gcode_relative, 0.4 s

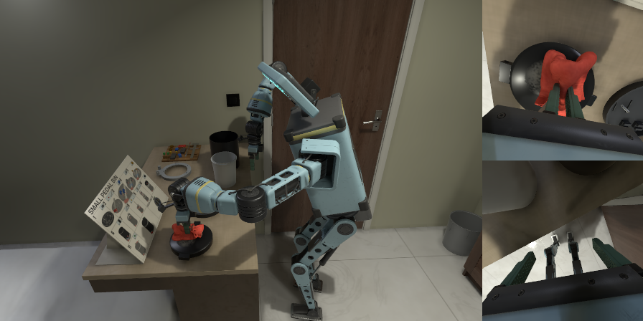R 357 -78 982, 0 0 -100, 0 -100 0, 110. L 533 451 945, 0 0 -100, 25 -97 0, 13. Base. Camera 61 1244 1773, 24 -84 -50, -97 -25 -5

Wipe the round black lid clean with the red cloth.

T2 G91 G1 X8.8 Y51.1 Z-0.1 A0.0 B0.0 C0.0 S9.5
